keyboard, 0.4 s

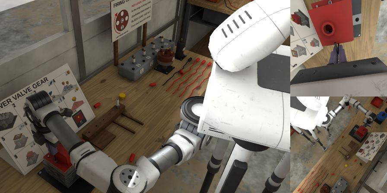R -289 770 595, 0 100 0, 84 0 -54, 4. Base. Camera 957, 3 64 76, 100 -5 0

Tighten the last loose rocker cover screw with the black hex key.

> e49 x4
